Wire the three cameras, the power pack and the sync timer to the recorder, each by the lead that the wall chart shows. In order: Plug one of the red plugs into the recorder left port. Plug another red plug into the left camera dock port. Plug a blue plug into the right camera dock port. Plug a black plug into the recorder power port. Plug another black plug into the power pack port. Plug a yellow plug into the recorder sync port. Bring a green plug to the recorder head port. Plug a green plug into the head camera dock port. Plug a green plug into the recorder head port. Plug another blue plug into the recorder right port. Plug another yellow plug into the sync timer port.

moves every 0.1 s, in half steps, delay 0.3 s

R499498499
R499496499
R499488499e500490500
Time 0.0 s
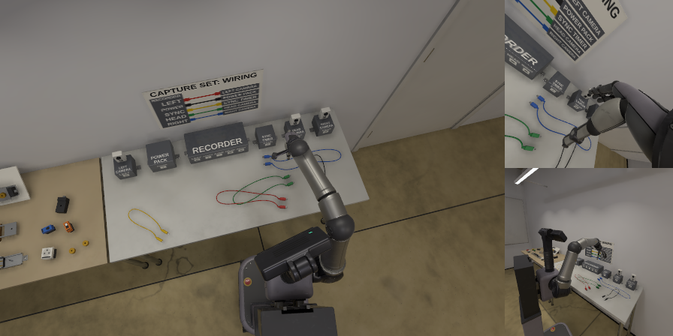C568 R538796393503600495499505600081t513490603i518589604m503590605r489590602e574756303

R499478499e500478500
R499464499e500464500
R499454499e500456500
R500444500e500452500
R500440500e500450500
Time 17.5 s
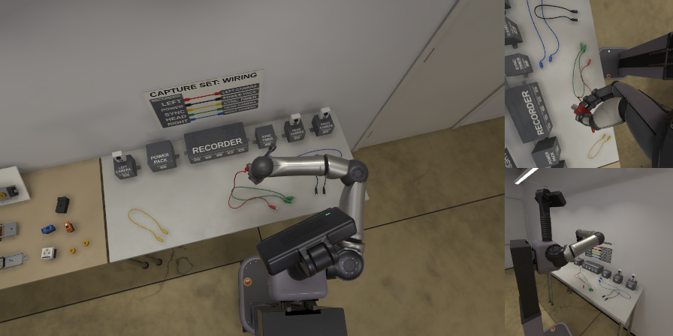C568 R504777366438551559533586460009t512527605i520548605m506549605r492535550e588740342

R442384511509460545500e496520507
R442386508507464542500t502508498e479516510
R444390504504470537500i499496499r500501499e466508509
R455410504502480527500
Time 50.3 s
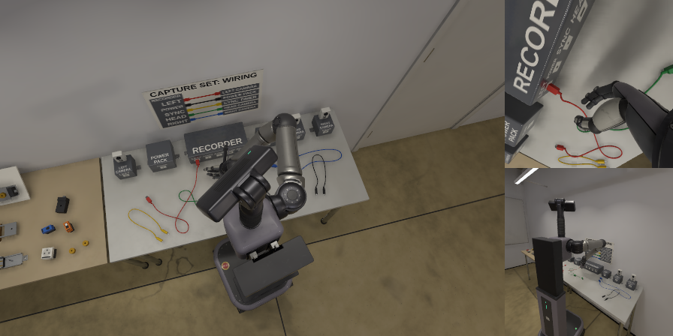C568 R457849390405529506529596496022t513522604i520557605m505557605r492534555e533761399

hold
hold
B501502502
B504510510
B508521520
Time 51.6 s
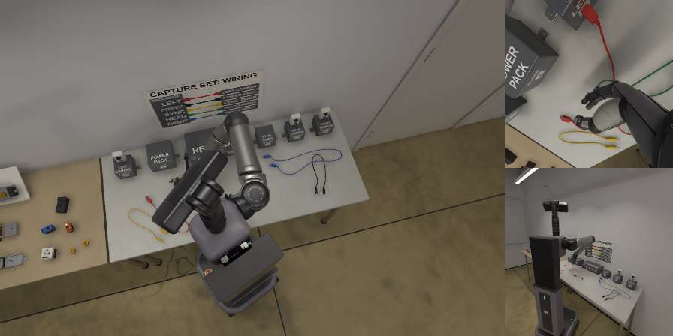C568 R408849372406531487531595502022t513522604i520557605m505557605r492534555e478760397

B521558557
B519552551
B516545543
B513536535
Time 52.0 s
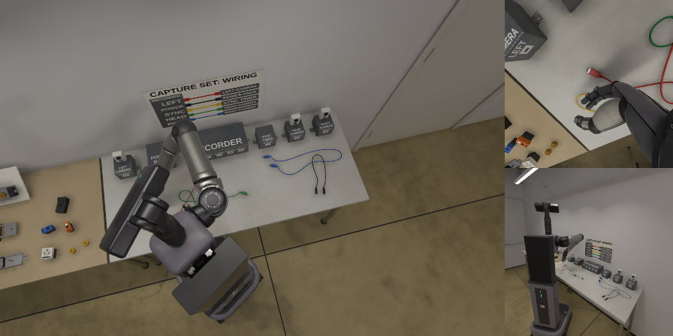C568 R368849348410531470531595507022t513522604i520557605m505557605r492534555e434760386

B510525525
B506514514
hold
hold
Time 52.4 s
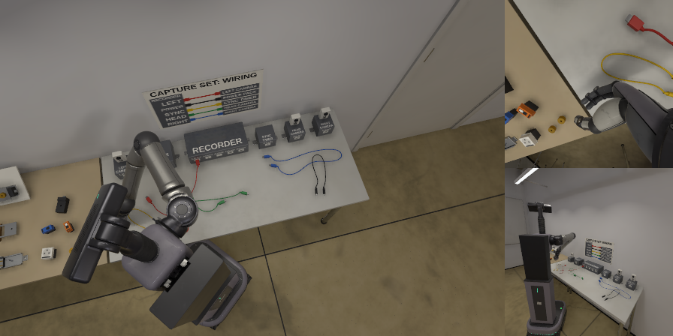C568 R346849331413531461530595511022t513522604i520557605m505557605r492534555e408760376

hold
hold
hold
hold
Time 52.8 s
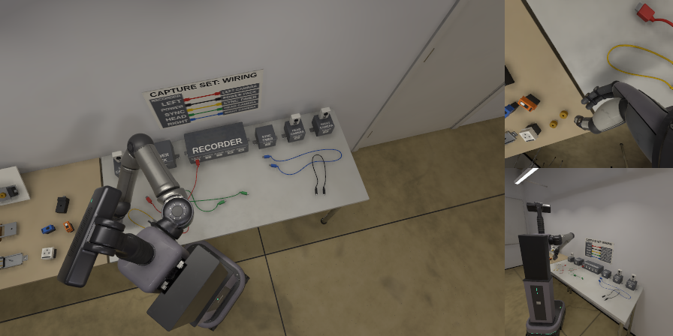C568 R346849330414531460529595511022t513522604i520557605m505557605r492534555e406760375

R500500503503502500500
R503502517513504498500e501500501
R508506538527506492500e501498501
R517510560542508485500e507502504
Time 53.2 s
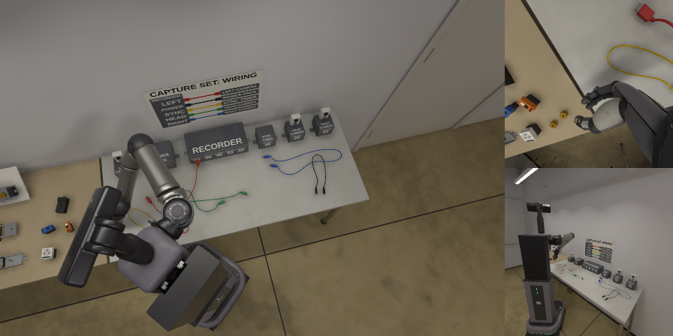C568 R345849330414531461529595511022t513522604i520557605m505557605r492534555e406760375

R534512580555508472500e506500503
R560514588564506456500e507504504
R587508589565502438500e507502504
R609504580561496422500e507506504
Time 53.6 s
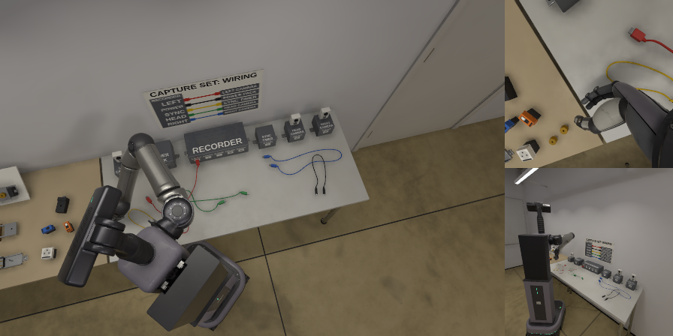C568 R348850339415545472537588530022t513522604i520557605m505557605r492534555e407760375

R623492565550490410500e507504504
R624482547536486407500e506502503
R614474529523486412500e501500501
R594472515514488428500
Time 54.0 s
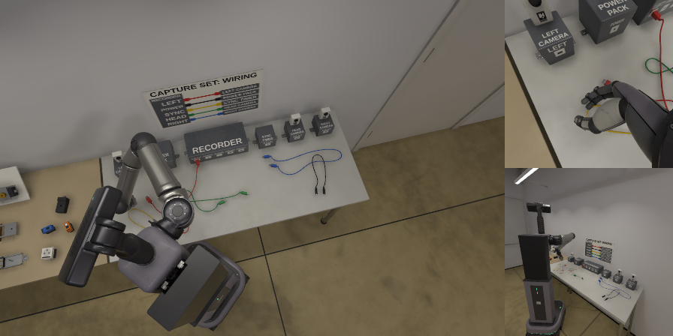C568 R364851353442582495565550557022t513522604i520557605m505557605r492534555e409760376

R565476507507492449500e500502500
R535486501504496470500
hold
hold
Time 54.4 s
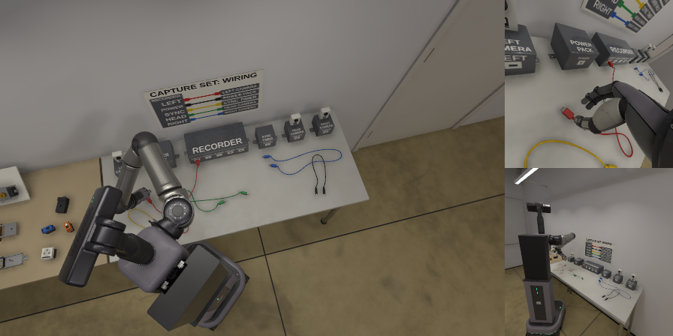C568 R381848357484599502574510567022t513522604i520557605m505557605r492534555e409760376

hold
R497512500t500497501i500502500m500502500
R496526502
R493544504500502500500m500502500
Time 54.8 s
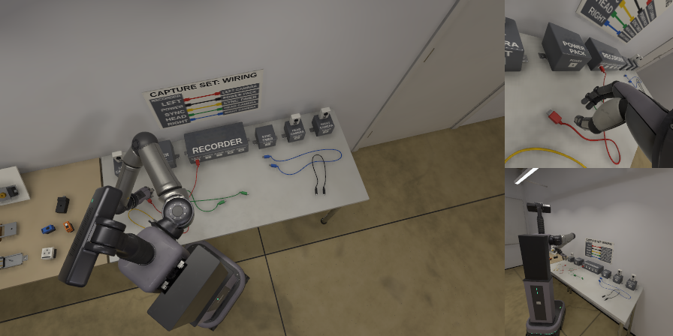C568 R382848357490599503574506567022t513522604i520557605m505557605r492534555e409760377

R489554506
R487560505500504500500
R490562504
R492558503501504501500
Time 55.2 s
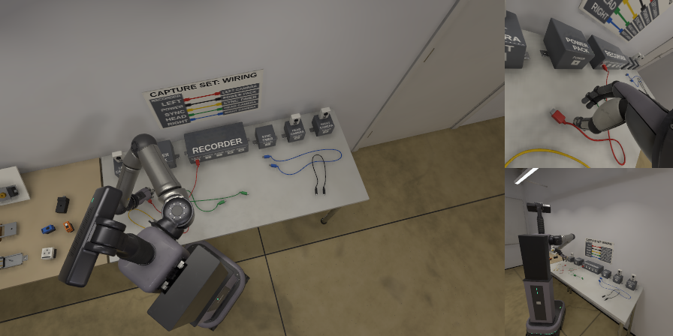C568 R381854358490599503575506566027t513519605i520559605m506559605r492534555e407765375

R494552503
R496542502
R499534501
R500526500
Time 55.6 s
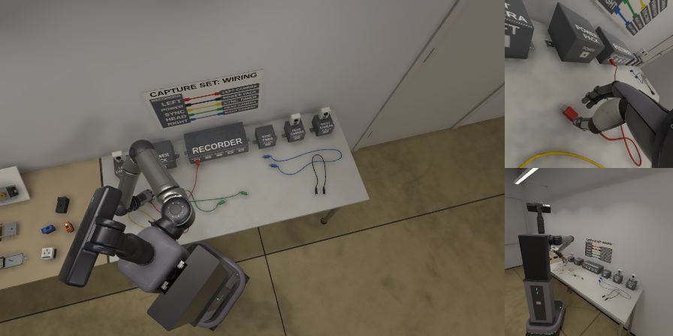C568 R380865359490599504576505565027t513519605i520559605m506559605r492534555e403772373

R500518500
R499510499
hold
hold
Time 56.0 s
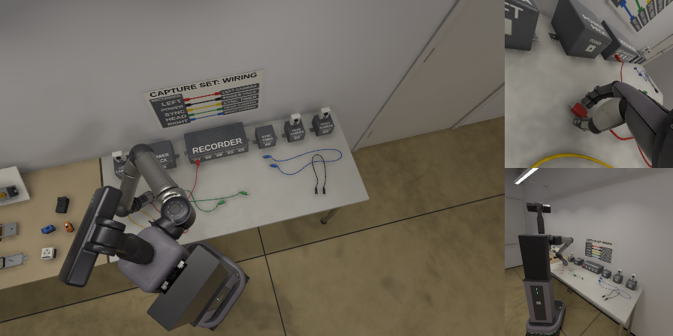C568 R379870360490599504576506565027t513519605i520559605m506559605r492534555e402776372

hold
R503498497
R506498494
hold
hold
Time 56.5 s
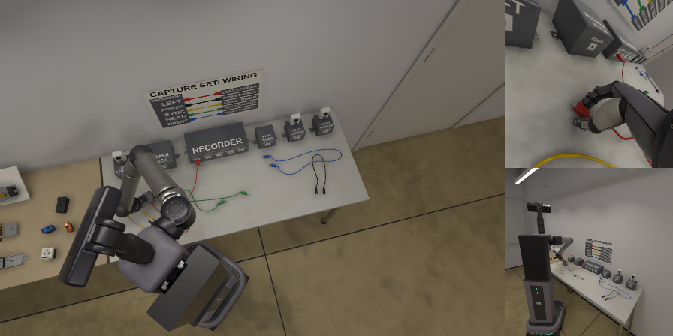C568 R379871360489599504576506565027t513519605i520559605m506559605r492534555e402776372

hold
Rt500506500i500495500m500496500
Rt500507500m500495500
Rt500507500i500494500m500495500
Ri500496500m500495500
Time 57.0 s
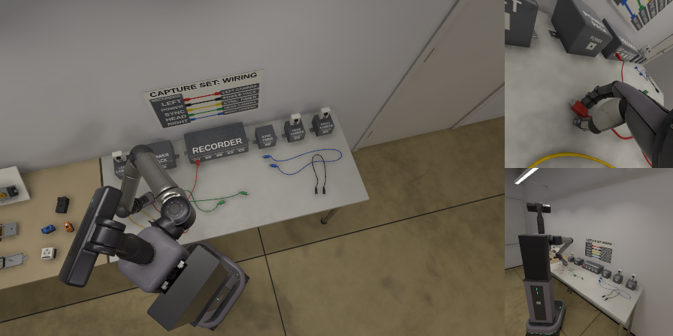C568 R380871359489599504576506565025t513521605i520558605m506558605r492534555e402776372

Rt501508498i499496499m500497499r500500499
Rt502516494i499492497m499494497r500500497
Rt502517494m499494497
R501492499t501513496i499493498m500495498r500500498
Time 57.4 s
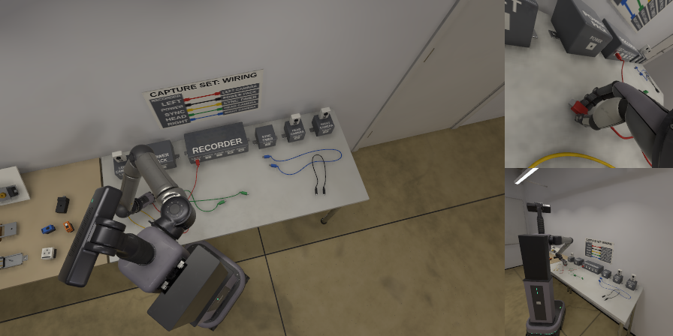C568 R380871359489599504576506565014t513526605i520553606m506553605r492534555e402776372

R501480499t501512496m500495498r500500498
R504450498r500500498
R504426498t501511496i499494498r500500498
R501418499r500500498
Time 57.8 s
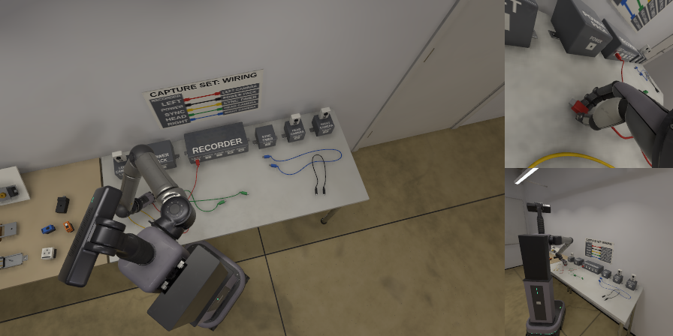C568 R380870359489599504576506565012t513528604i520553605m505553605r492534552e403775372

R500432497m500496498r500500498
R500458497m500495498r500501498
R499480499t501513496i499493498r500501498
Rt501514495m499494497
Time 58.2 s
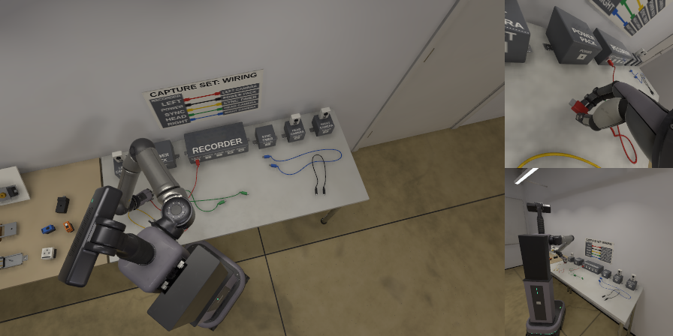C568 R380857359489599504576506565012t513528604i520553605m505553605r492534549e406766375

Rt501515495i499492498r500501499
hold
Ri499492497m500494498
R486498500500508500500
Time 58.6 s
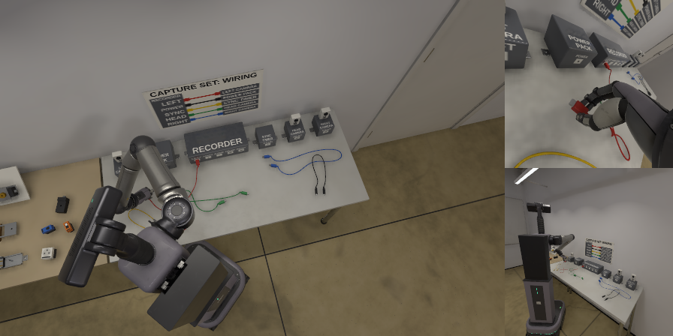C568 R380855359489599504576506565012t512528604i520552605m505553604r492535547e406764375

R463496501501520499500e487512493
R436498503503536500500
R418502502504548498500
R410508505504556498500
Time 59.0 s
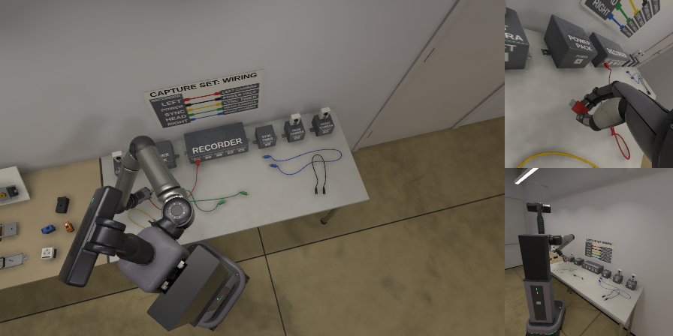C568 R378855360490599504579505561012t512528604i520552605m505553605r492536547e405765375

R410516511504558498500
R424524519503548500500
R444528524503532500500
R468522522503518500500
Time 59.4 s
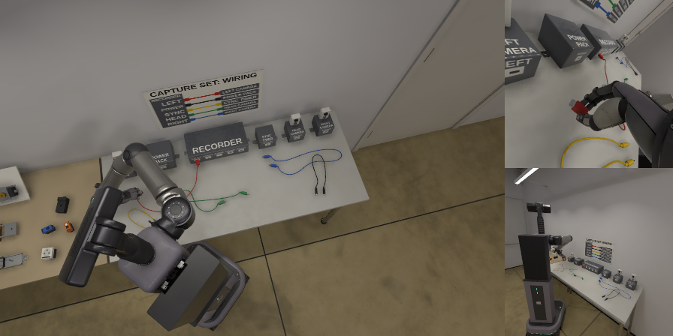C568 R364856362493599510594503534012t512528604i520552605m505553605r492536547e397772368

R485512513
hold
hold
Rt503515495m500493497
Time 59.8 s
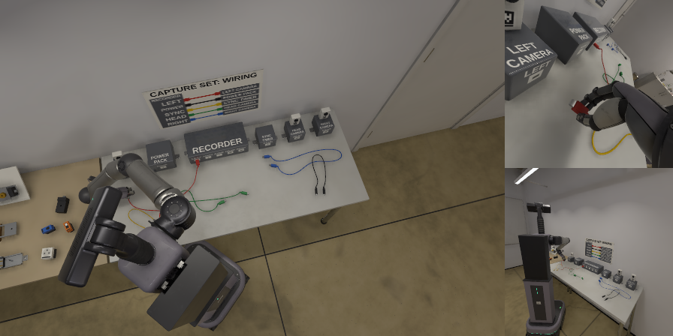C568 R356860366496599512598502518012t512528604i520552605m505553605r492536547e393778363

hold
R499498507497502500500
R496498524494504500500
R492502543490508499500t503515495
R489506558489510497500
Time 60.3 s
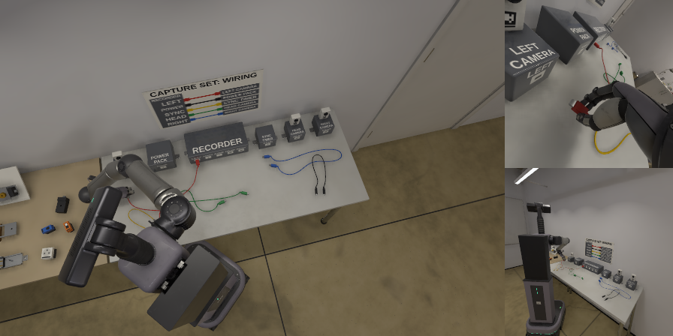C568 R356860366495599512598502518012t512528604i520552605m506553604r492536547e393778363

R489508561489510497500
R487508554493508499500
R491504538496504499500
R493500524
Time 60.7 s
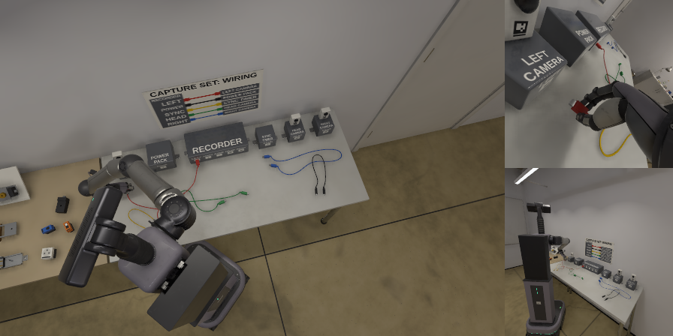C568 R355861374497600506599502513012t513528604i520552605m506553604r492536547e393781362

R499498513
hold
hold
hold
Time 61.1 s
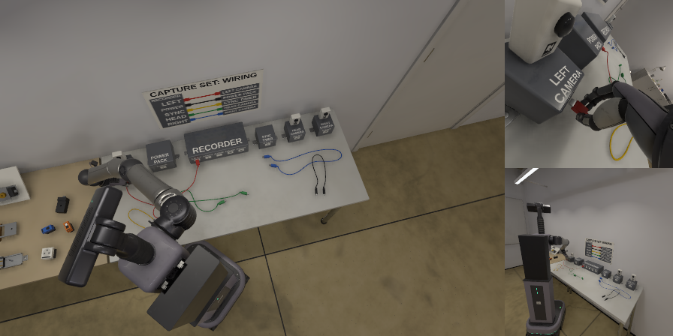C568 R353862381498600503599502511012t513528604i520552605m506553604r492536547e392784360

hold
R499498499
R497498500
R497500503
R499500504
R499500507
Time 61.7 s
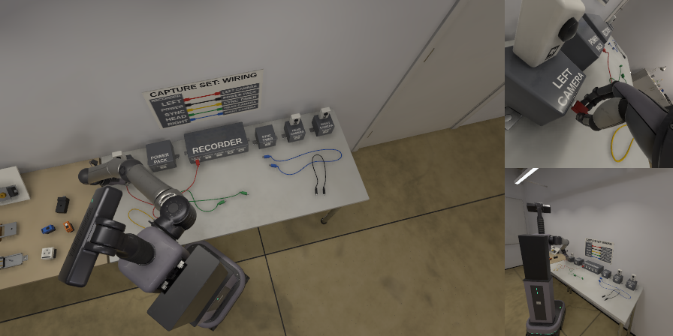C568 R353862382498600503599502511012t513528604i520552605m506553604r492536547e392784360

R499498507
R499498507
R499498504
R499498504
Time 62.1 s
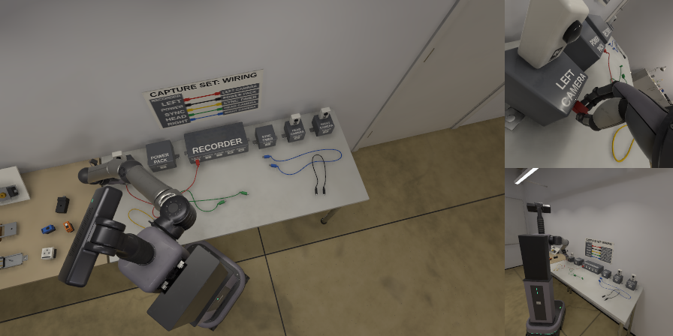C568 R352863383498600503599502511012t513528604i520552605m506553604r492536547e391785359

hold
hold
hold
R501500496
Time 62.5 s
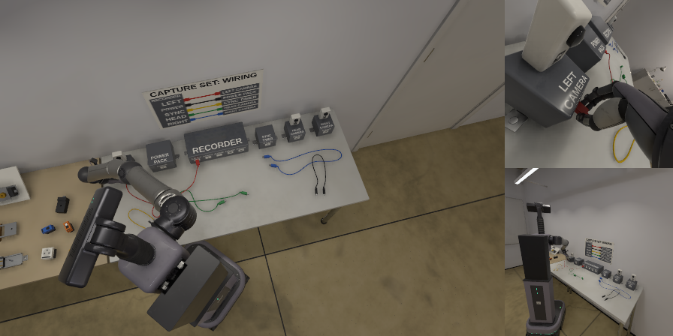C568 R352862384498600503599502511012t512528604i520552605m506553604r492536547e391785359

R503500491
R504500487
R504500484
R504498487
R503498491
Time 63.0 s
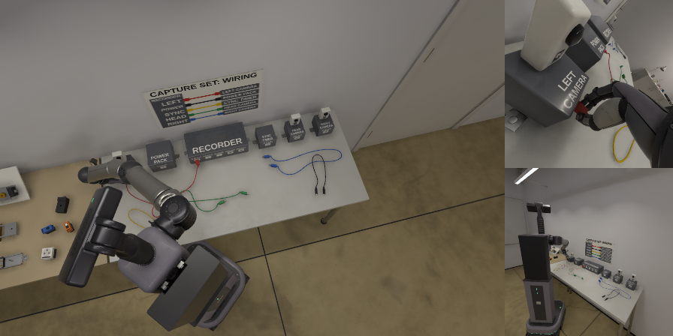C568 R353863383498600503599502511012t513528604i520552605m506553604r492536547e391785359

hold
hold
hold
R500498500504498501500
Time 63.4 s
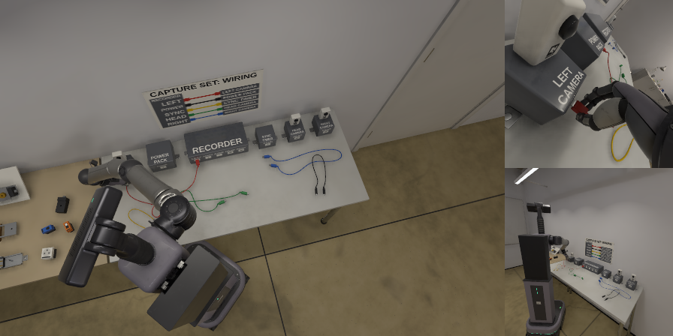C568 R353863381498600503599502511012t513528604i520552605m506553604r492536547e392784360

R500498500507494501500
hold
R499498501
R499498504
R499498507
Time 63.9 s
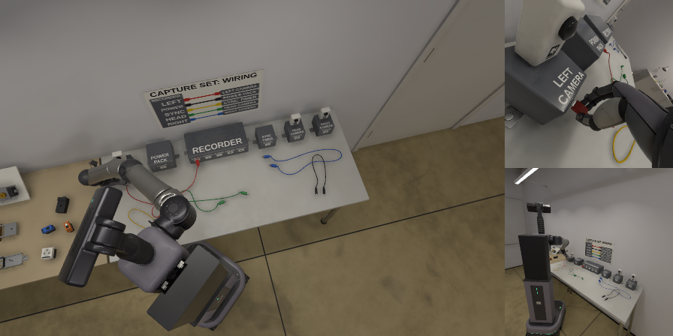C568 R353863382497600506599502513012t513528604i520552605m506553604r492536547e392783360

R497498509
R497498509
hold
R500498503
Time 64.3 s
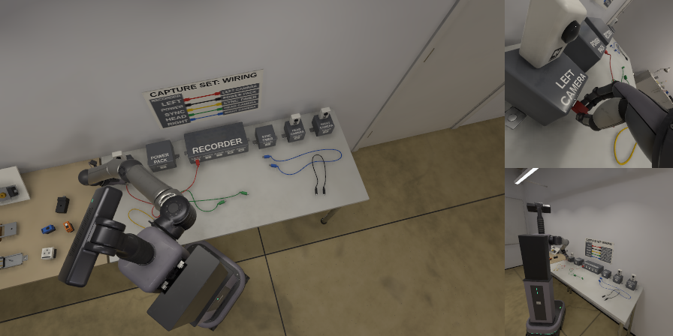C568 R352863383497600506599502514012t513528604i520552605m506553604r492536547e392784360

hold
hold
R500498506t505524490i498487496m499489496
R499498507t506529486i497484494m499486494
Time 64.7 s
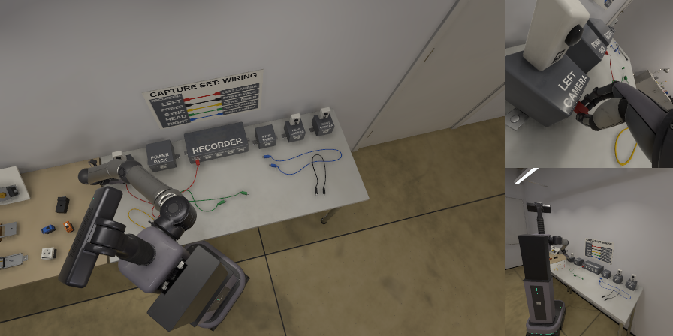C568 R352863383497600506599502514012t512528604i520552605m506553604r492536547e391784359

R499498513t506530485i497483493m499485493
R498498517t506531485
R496498518
R496498518
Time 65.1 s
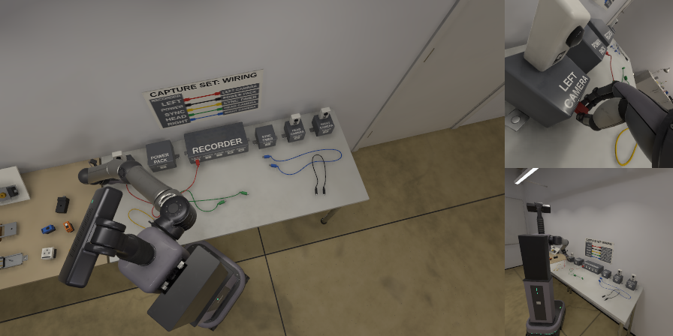C568 R352862384497600506599502514011t512528604i520552605m506552605r492536547e391785359

hold
hold
hold
hold
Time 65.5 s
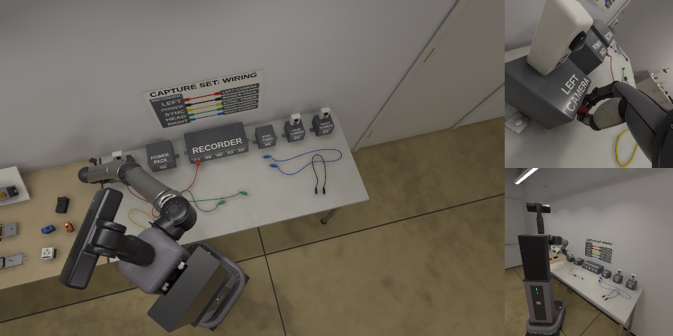C568 R352862385498600505599502513011t511529604i520551605m507553605r492536547e391785358

R500498500
R503498491t509530484
R503500486
R502500483
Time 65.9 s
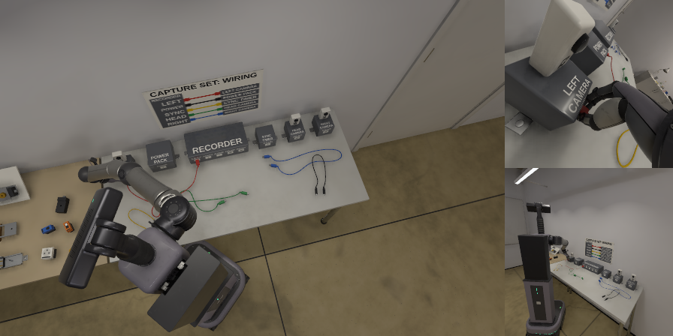C568 R352862385497600506599502513011t511529604i520551605m507553605r492536547e391785358

hold
hold
R504496490500500500500
Rt503531484
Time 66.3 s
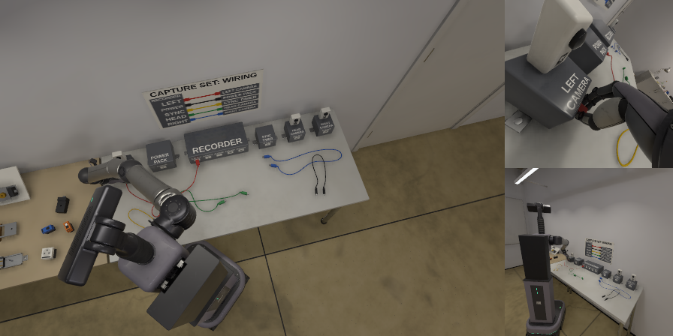C568 R352863384497600507599502514011t515528604i521551605m507552604r492536547e391784360

R504498490
Rt502524489i497487495m498489495
Rt501509498i499496499m499496499
Rt500499500i500501500m500501500
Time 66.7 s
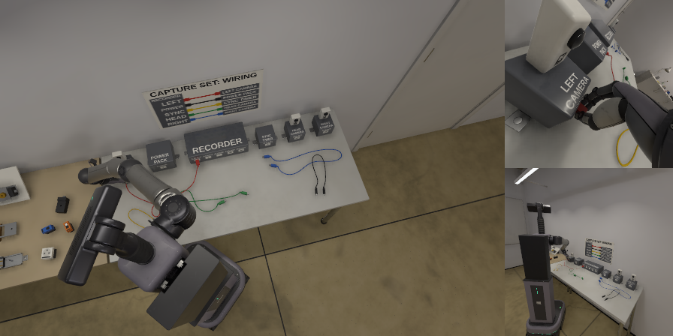C568 R352862384497600507599502514011t515528604i521551605m507552604r492536547e392784360

Rt500498500i500502500m500502500
Rt499498500i500503500m500503500
Rt499497500i500504500m501504500
Rt498494500i499505500m499505500r500499504
